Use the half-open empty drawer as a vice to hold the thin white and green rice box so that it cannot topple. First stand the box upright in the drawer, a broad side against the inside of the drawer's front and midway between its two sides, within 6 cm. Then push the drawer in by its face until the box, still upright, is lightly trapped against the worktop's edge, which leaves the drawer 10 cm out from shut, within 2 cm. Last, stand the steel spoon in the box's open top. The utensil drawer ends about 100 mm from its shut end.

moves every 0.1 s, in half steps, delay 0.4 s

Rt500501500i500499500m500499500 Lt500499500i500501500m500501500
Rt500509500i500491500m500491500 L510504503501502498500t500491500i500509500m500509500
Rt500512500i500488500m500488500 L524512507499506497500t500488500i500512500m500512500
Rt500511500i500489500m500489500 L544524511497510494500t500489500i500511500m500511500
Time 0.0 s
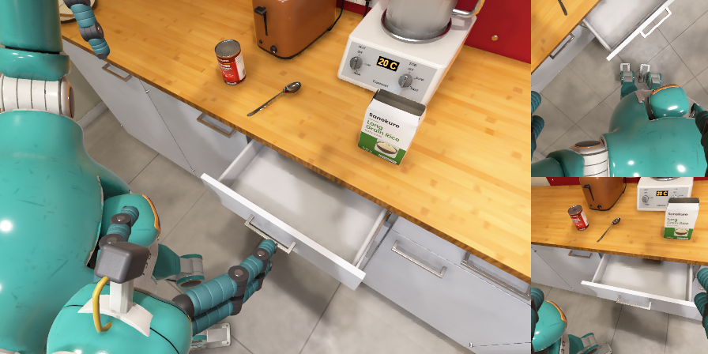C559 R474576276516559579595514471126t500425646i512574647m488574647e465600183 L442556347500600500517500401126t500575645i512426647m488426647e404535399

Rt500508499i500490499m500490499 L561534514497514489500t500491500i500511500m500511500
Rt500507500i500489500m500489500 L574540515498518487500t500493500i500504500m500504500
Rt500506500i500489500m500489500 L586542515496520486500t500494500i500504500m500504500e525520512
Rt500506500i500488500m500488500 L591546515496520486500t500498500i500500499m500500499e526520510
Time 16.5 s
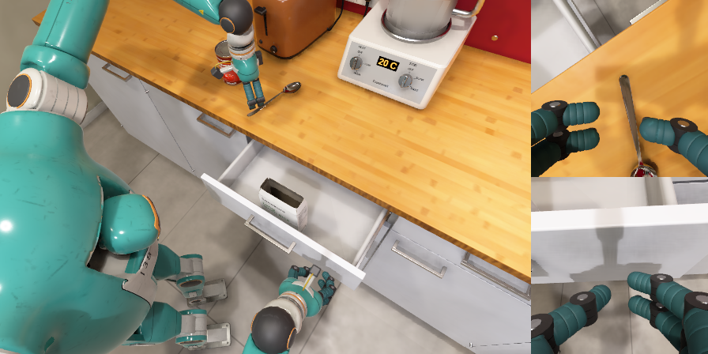C559 R509690291537576553582500442014t500484646i512515647m488515647e455652194 L473656403501600501459499591030t500524630i512477631m488477631e406574428

L500500500
L500500500500500500500
Li500501500m500501500
L501510498t500499499
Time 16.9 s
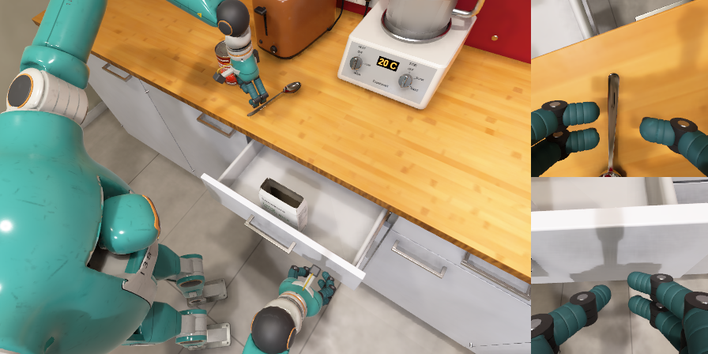C559 R509690291537576553582500442014t500484646i512515647m488515647e455652194 L473659406503600502445500583030t500524630i512477631m488477631e405575428

L503526495t500495497i500505498m500505498
L505540496t500498499i500502499m500502499e518502497
L505548499t500494498i500505498m500505498e525502493
L505542499t500500501i500501500m500501500e521506496
L503530499t500496499i500504499m500504499
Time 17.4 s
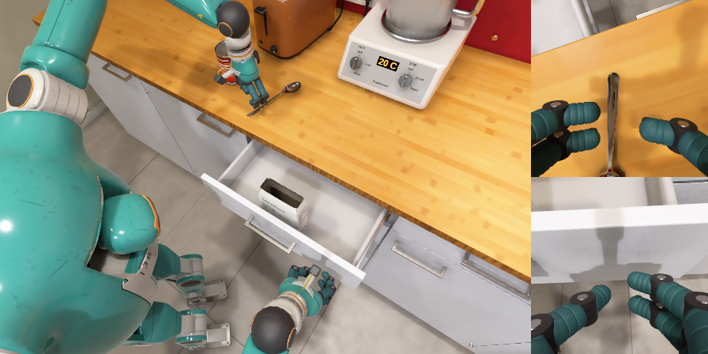C559 R509690291537576553582500442014t500484646i512515647m488515647e455652194 L473661405503600502445500583027t500523629i512479630m488479630e406575428

L500522500t500503502i500498502m500498502
L500516500
L500512500
L500506500
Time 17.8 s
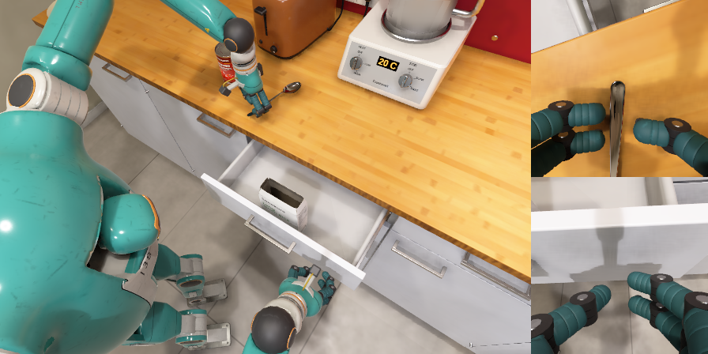C559 R509691291537576553582500442014t500484646i512515647m488515647e455653194 L474670405502600502445500583020t500519628i512482629m488482629e411576427

Lm500499500
Li500498501
Lt500498500i500500501m500501500
Lt500494500i500504501m500505500
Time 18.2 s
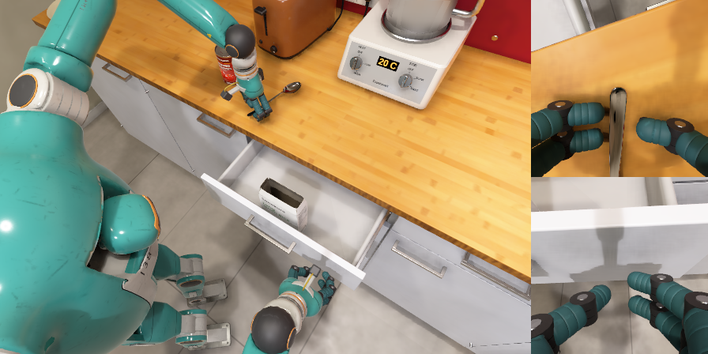C559 R509690291537576553582500442014t500484646i512515647m488515647e455652194 L474672405503600502445500583024t500522629i512481630m488480631e412577427

hold
Li500505500m500505500
Lt500497500i500505500m500505500
Li500505500m500505500
Lt500497500m500505500
Lt500497500i500504501m500505500
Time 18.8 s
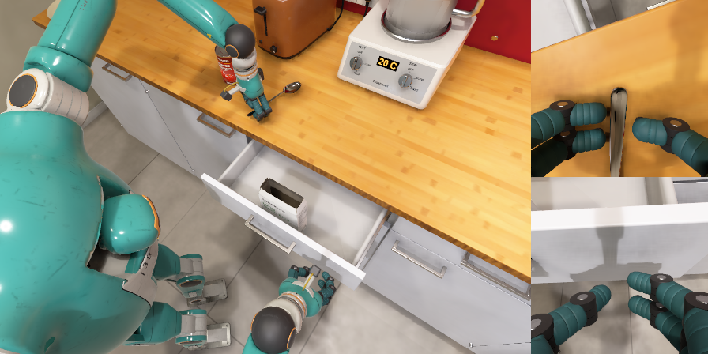C559 R509690291537576553582500442014t500484646i512515647m488515647e455652194 L474672405503600502445500583016t500517629i512484630m488484631e412577427

Lt500496500i500504501m500505500
Lt500502500i500504501m500500499
Lt500500499i500500499m500501499
Lt500497498i500501499m500503498
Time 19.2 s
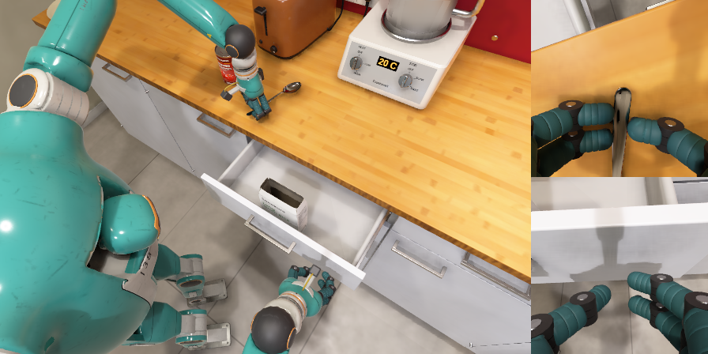C559 R509690291537576553582500442014t500484646i512515647m488515647e455652194 L474672405503600502445500583008t500514629i512489630m488489631e412577427

Li500501499
hold
hold
L500492500
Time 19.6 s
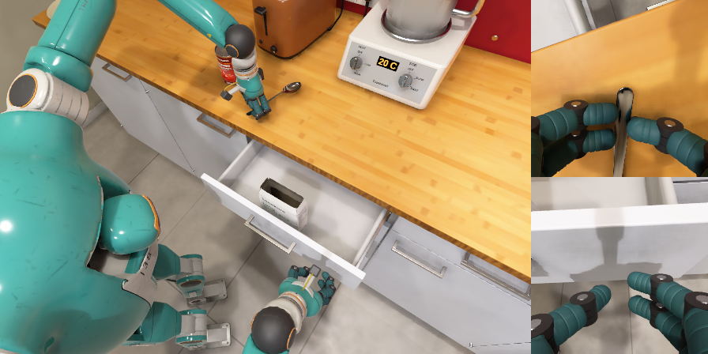C559 R509690291537576553582500442014t500484646i512515647m488515647e455653194 L474672405503600502445500583007t500515629i512491630m488490630e412577427

L500482500
L501474498
R502500501 L499472497500502500500
L501468498500510500500
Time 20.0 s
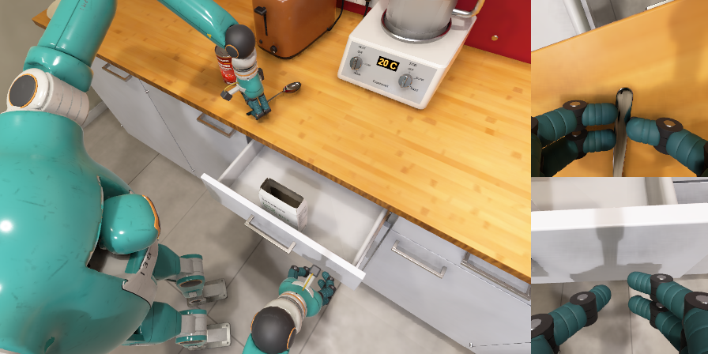C559 R509690291537576553582500442014t500484646i512515647m488515647e455653194 L474672405503600502445500583006t500514629i512491630m488491630e411577427

R499500502 L500460500500520500500
R498500499 L504448498500532500500
L507438492499542502500
L512438486499548506500
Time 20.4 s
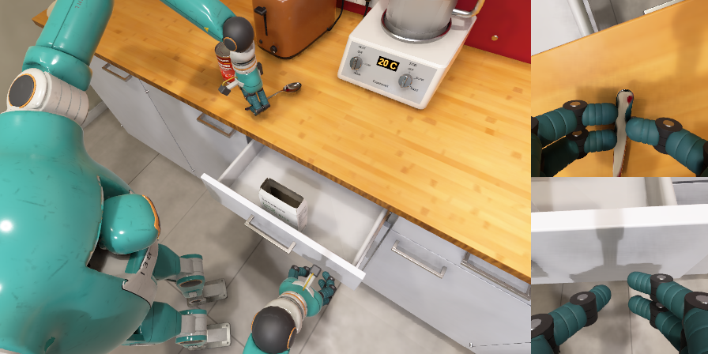C559 R510690291537576553582500442014t500484646i512515647m488515647e455652194 L474666405503600502447500585005t500513629i512491630m488491631e409576427

R502502501 L519442483500550512500e528478484
R505502507 L525446477501550514500e544478475
R508500514 L529446473500550516500e551480471
R511498518 L530452471501550519500e559480465
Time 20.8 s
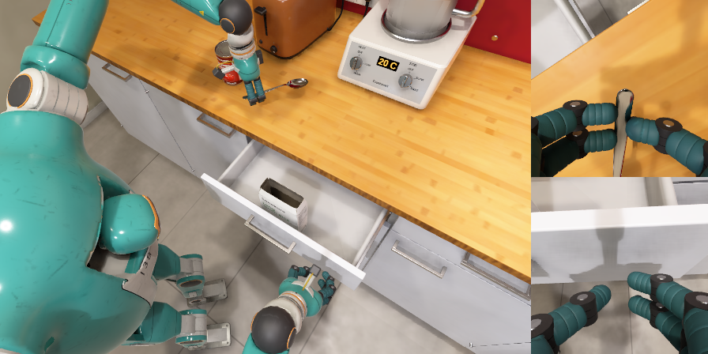C559 R509690291537576553582500442014t500484646i512515647m488515647e455652194 L475653403501600500474500597005t500513629i512491630m488491631e407573427

R513500521 L529458470503550518500
R517500526 L526462466505550519500
R523498529 L526462466507548520500
R528498539 L527466469510548519500
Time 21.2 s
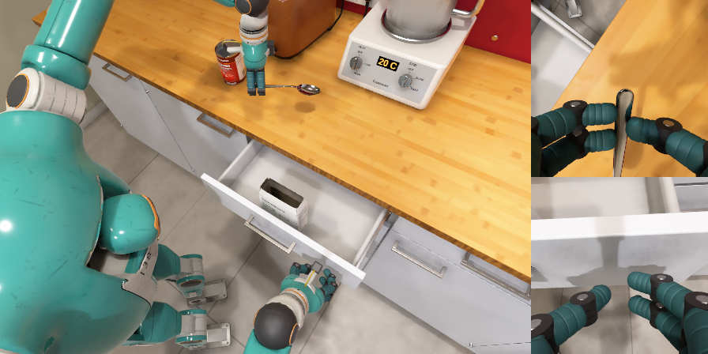C559 R511690294537576553582500442014t500484646i512515647m488515647e456653196 L481642398490599502512499599005t500513629i512491630m488491631e418568421

R533498544 L529468470511548520500
R533498544i500502501 L529470470512546519500
R534498542 L527472469515546518500
R531498543i500503502 L525476468518548517500
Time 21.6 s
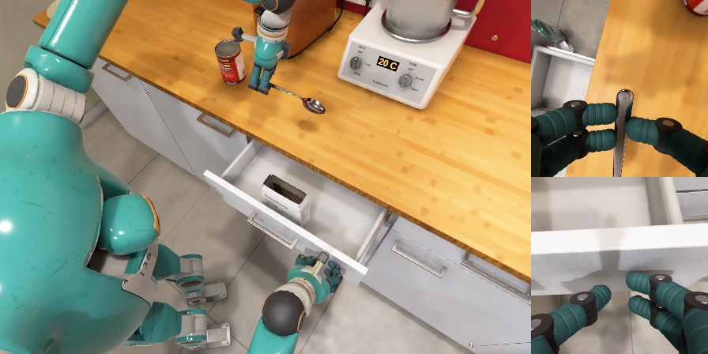C559 R515691299537577552582500442013t500484646i512513646m488515647e460653203 L486634391478597513547499588005t500513629i512491630m488491631e431566411

R529498542i500504502 L525480468519548515500e540486438
R527498538i500505502 L525482468520546514500e532480435
R522498531 L524480470524546511500e524474433
R517498523i500505502 L522484469525546509500e520476437
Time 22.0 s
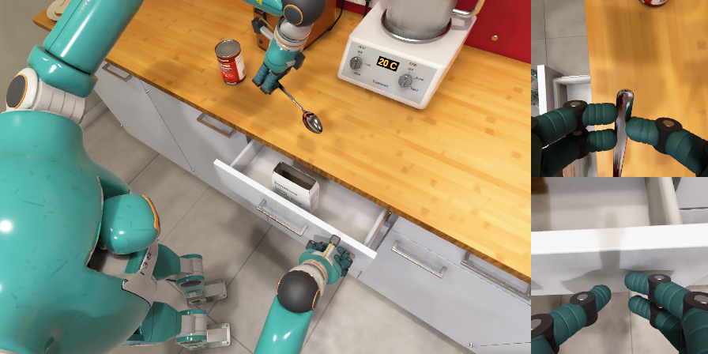C559 R522691308537577553582500442013t500484646i512513646m488515647e465653212 L492627385473590533575499566005t500513629i512491630m488491631e442564399

R512498516i500505502 L523486467526546508500
R507500508i500505502 L522490469527546506500
L521488471528546504500
L520490470527544501500t500497498m500503498
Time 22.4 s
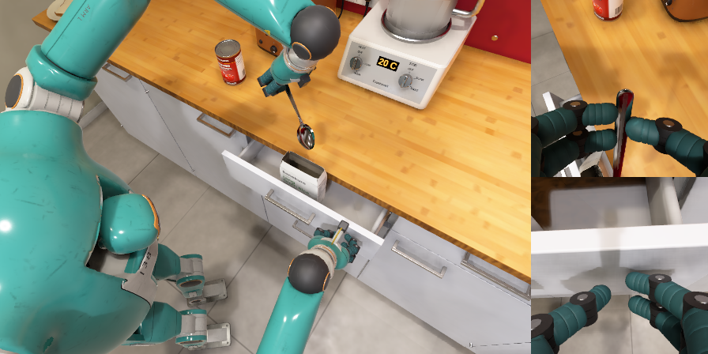C559 R526691314537577553582500442013t500484646i512514646m488515647e468652219 L497623379480581556593498536005t500513629i512491630m488491631e447559385

Ri500506502 L519494471527544501500
L520496472527544497500
L520496472528546495500
L520498472527544493500
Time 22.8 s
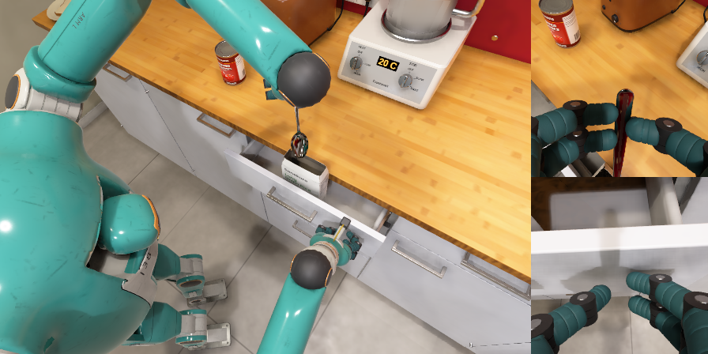C559 R526691315537577553582500442013t500484646i512514647m488515647e468652220 L502620372500567574600498502005t500513629i512491630m488491631e450557376

L521502475526544492500
Ri500506502 L519502479523540492500
L515498481520534493500
Ri500507502 L511498485516524493500
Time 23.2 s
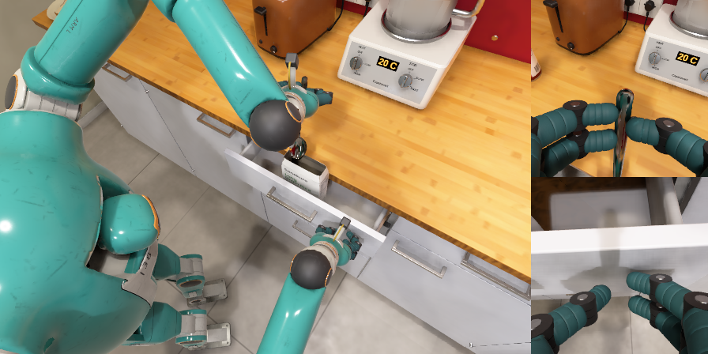C559 R526691315537576553582500442013t500484646i512514647m488515647e468652220 L507619366528549582595498469005t500513629i512491630m488491630e450554370

L508502491509516496500
L505502496504508498500
Ri500507501
hold
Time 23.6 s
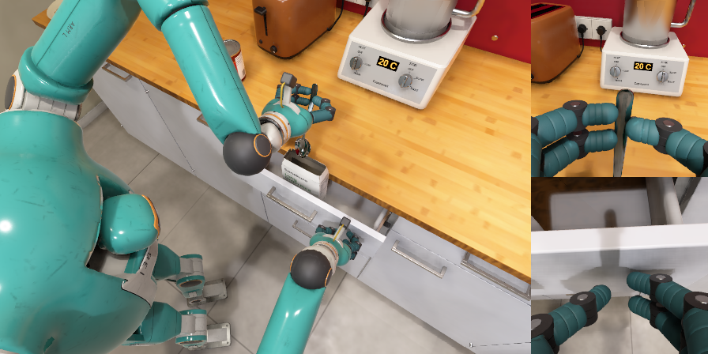C559 R526691315537576553582500442014t500484646i512514647m488515647e468652220 L511618362551535579584500446005t500513629i512491630m488491630e450553367

hold
hold
Ri500505502
L501500503
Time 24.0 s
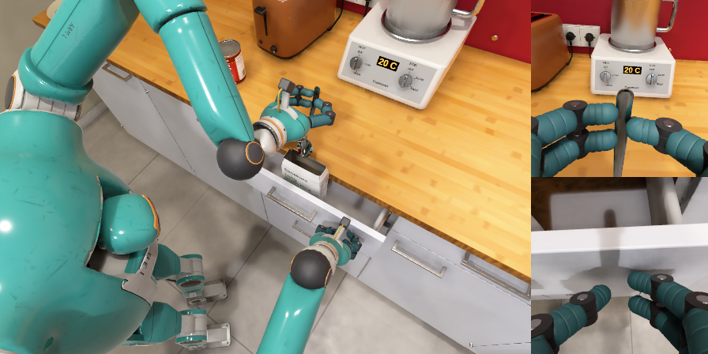C559 R526691315537576553582500442014t500484646i512516646m488515647e468652220 L511619361554533577582500443005t500513629i512491630m488491630e450553366

Ri500504502 L502500504
Le497494494
hold
Ri500504502
Ri500503502 L500502500
R502500504
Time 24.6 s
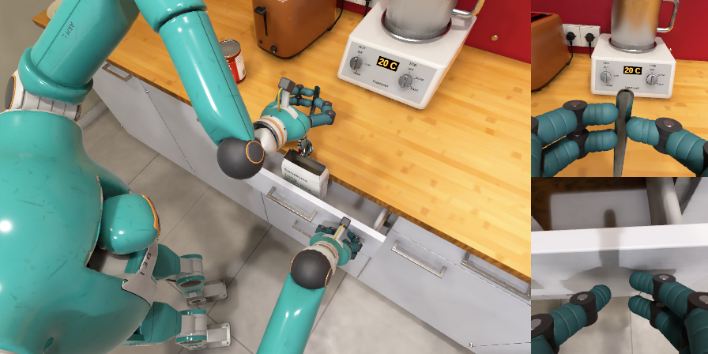C559 R526691315537576553582500442015t500484646i512516646m488515647e468652220 L512618362554533577582500443005t500513629i512491630m488491630e450552366

R504500505
hold
hold
hold
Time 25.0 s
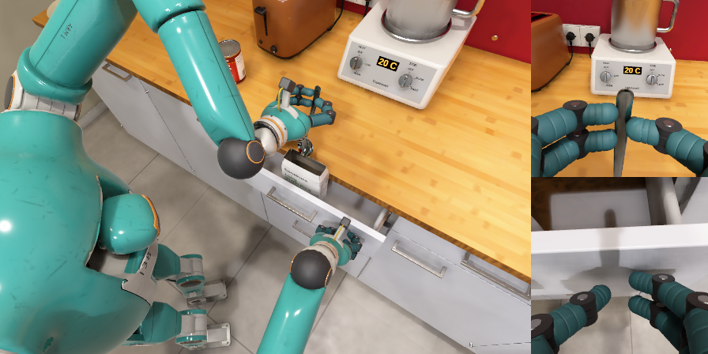C559 R527691315537576553582500442014t500484646i512516647m488515647e468652220 L512619362554533577582499443005t500513629i512491630m488491630e449552366

hold
hold
hold
Ri500503502
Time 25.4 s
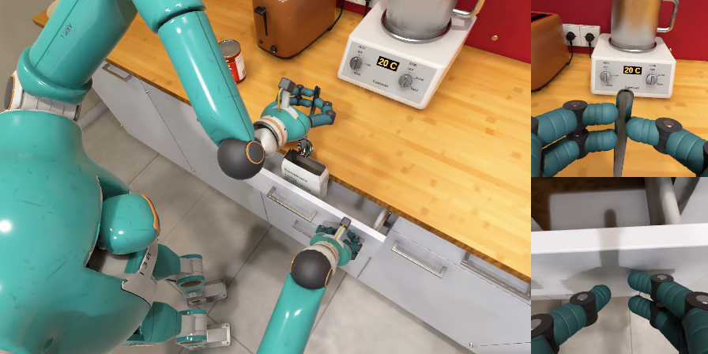C559 R527691315537576552582500442014t500484646i512515647m488515647e468652220 L512619362554533577582500443005t500513629i512491630m488491630e449552366

hold
R503500506
hold
hold
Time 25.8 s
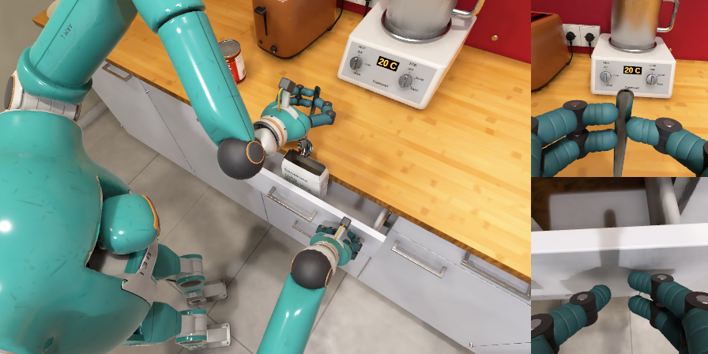C559 R527691315537576552582500442014t500484646i512515647m488515647e468652220 L512619362554533577582500443005t500513629i512491630m488491630e449552366

Ri500504501
hold
hold
R491498492 L498506496504500498500
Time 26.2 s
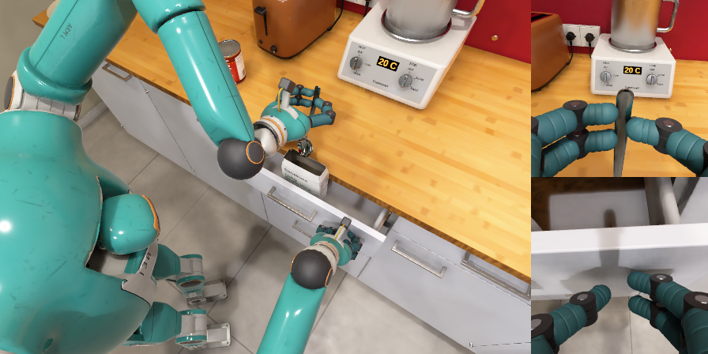C559 R527691315537576552581500442014t500484646i512515647m488515647e468652220 L512618361554533577582500443005t500513629i512491630m488491630e449552366

R482496476 L493516489508500493500
R485488450499502502500i500499500 L490530485512500491500
R499474433498506503500 L488538484512500491500
R525458432496508502500i500497499 L489548487508500493500
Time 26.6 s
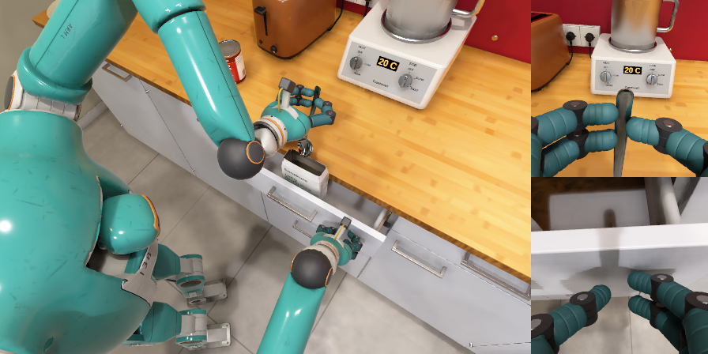C559 R526690315537576553582500442015t500484646i512517647m488515647e468652219 L511619361555532578582499443005t500513629i512491630m488491630e450552365

R547448437495510504500 L491554492506500497500
R562442439494512506500 L495558493506500497500
R564444440494514506500 L496558491505500496500
R557448445495512504500 L494566487507500495500
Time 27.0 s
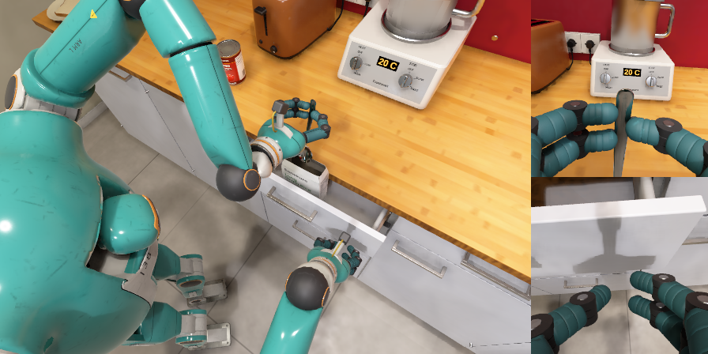C559 R526685302538578550579500439015t500484646i512516647m488515647e467649209 L509627358556522580582499443005t500513629i512491630m488491630e455559358

R546456455496510502500 L490572485511500493500
R533468470496506502500 L489572487509500492500
R524478482497504501500 L491562492508500493500
R511488493 L493548496
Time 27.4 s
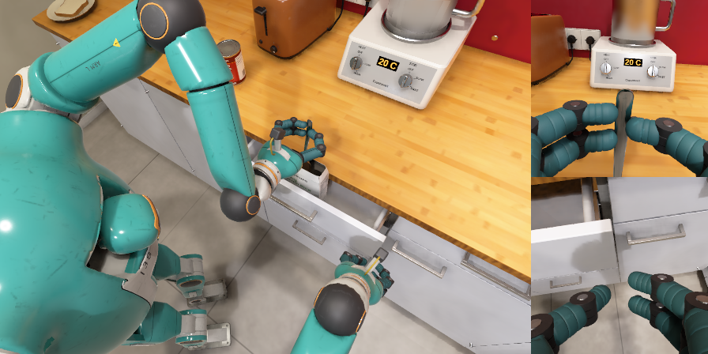C559 R539673289540581544573501432014t500484646i512515647m488515647e471639206 L508640356557516581582499443005t500513629i512491630m488491630e461570352

R504496498500502500500 L497538498
L498530499
L498526499
L498516499
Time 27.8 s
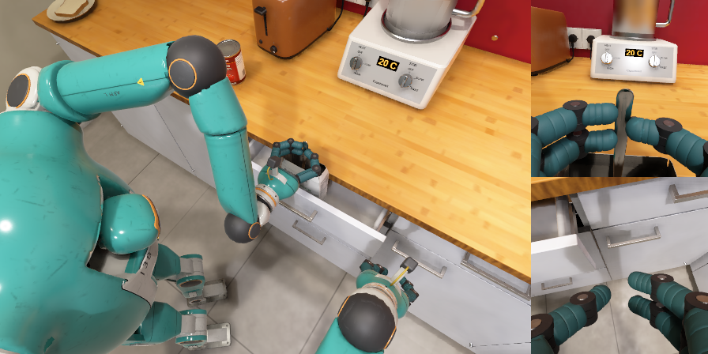C559 R545668285540582541571500430014t500484646i512515647m488515647e473635206 L506653354557509582582499443005t500513629i512491630m488491630e464585345

hold
L500500500
hold
L500500500501500498500t500497499i500501500m500503498
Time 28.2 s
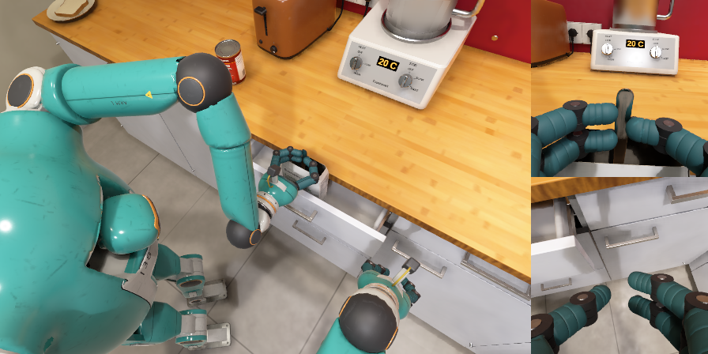C559 R545668285540582541571500429014t500484646i512515647m488515647e473635206 L506658354557509582582499443005t500513629i512491630m488491630e465589344

Lt500499499m500502499
Lt500501500i500499500m500499500
Lt500502500i500498500m500498500
Lt500503500i500496500m500496500
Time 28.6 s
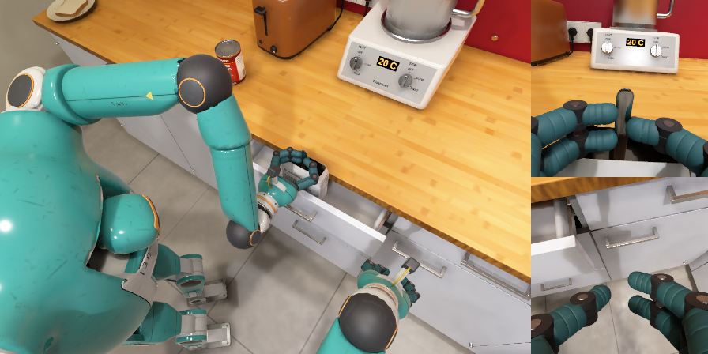C559 R545668285541582541571500429014t500484646i512515647m488515647e473635206 L506658354557508582582499443005t500513629i512491630m488491630e465589344

Lt500504500i500494500m500494500
Lt500512501i500487500m500486500
Lt500515500i500483500m500482500
hold
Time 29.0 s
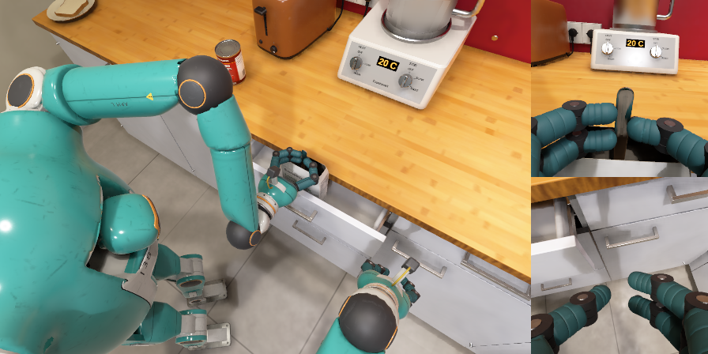C559 R545668285540582541571500429014t500484646i512515647m488515647e473635206 L506658354557508582582499443009t500515630i512489630m488490630e465590344

Lm500490500
L500500500m500494500
L502490501496500502500m500496500
L503476499492500507500m500497500
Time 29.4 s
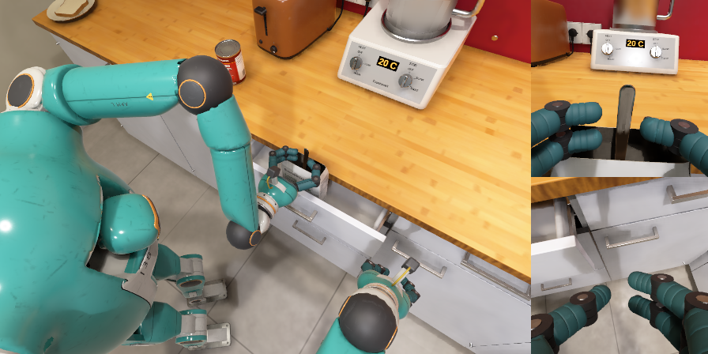C559 R545668285541582541571500429014t500484646i512515647m488515647e473635206 L506658354557508582582499443037t500529630i512474630m488474630e465589344

L500456500486500513500m500500501
L499440502479500516500m500501500
L498430499476500518500m500502500
L497426498472500521500
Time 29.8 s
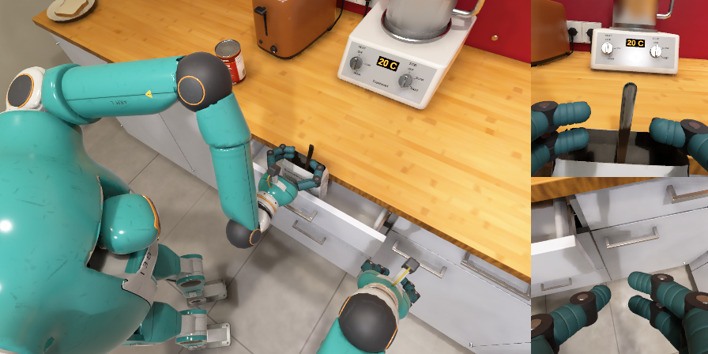C559 R545668285540582541571500429014t500484646i512515647m488515647e473635206 L506656354557512581582499443045t500531629i512471630m488468630e465586346

L496426495469500522500
L497428494470500520500
L497436494473500519500e459442552
L495442497477500517500
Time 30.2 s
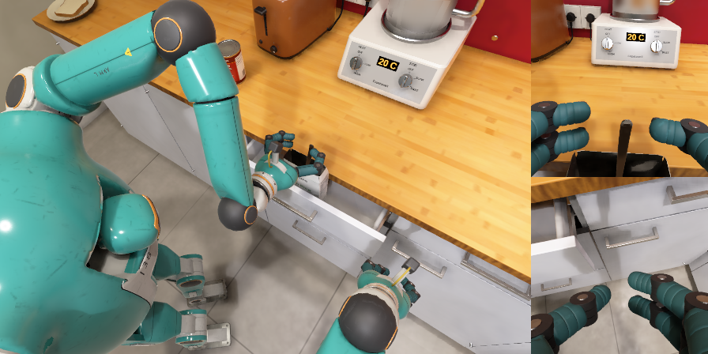C559 R545668285541582541571500429014t500484646i512515647m488515647e473635206 L505642354554533577582500442044t500531629i512471630m488469631e459568357

L497454498483500513500
L499468497488500509500
R500500500 L501484498493500505500
L500494500
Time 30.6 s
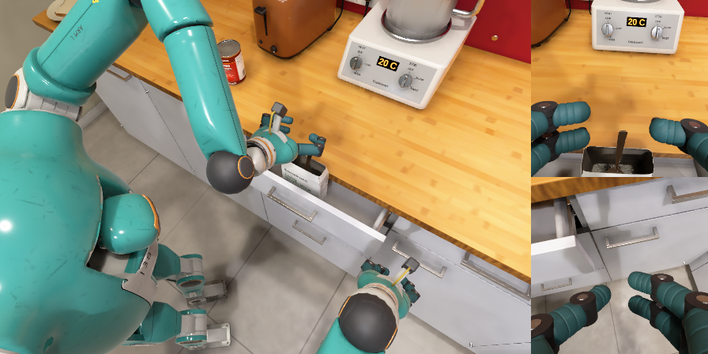C559 R545668285540582541571500429014t500484646i512515647m488515647e473635206 L504629352548555568582500442044t500531629i512471630m488470631e451555369

hold
hold
hold
hold
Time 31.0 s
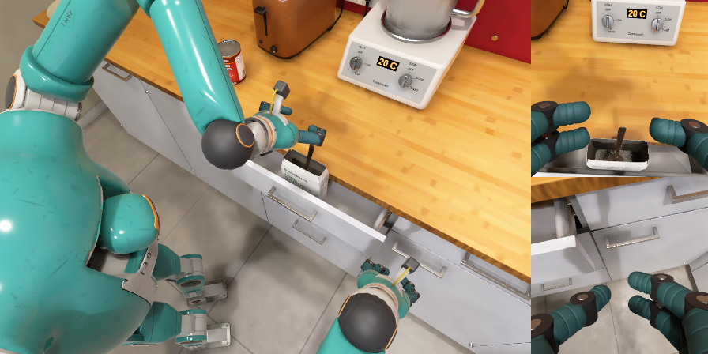C559 R545668285540582541571500429014t500484646i512515647m488515647e473635206 L504624352546562564582500442044t500531629i512471630m488470631e448553373

hold
hold
hold
hold
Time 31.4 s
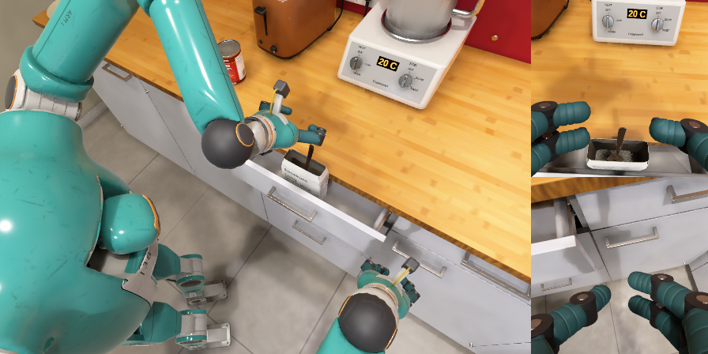C559 R545668285541582541571500429014t500484646i512515647m488515647e473635206 L504624352546562564582500442044t500531629i512471630m488470631e448553373

hold
hold
hold
hold
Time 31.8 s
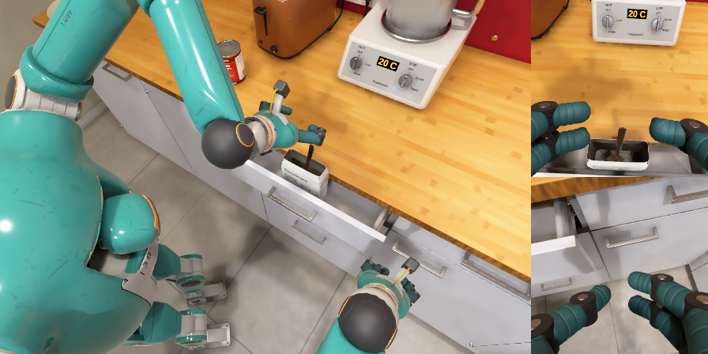C559 R545668285541582541571500429014t500484646i512515647m488515647e473635206 L504624352546561564582500442044t500531629i512471630m488470631e448553373

done
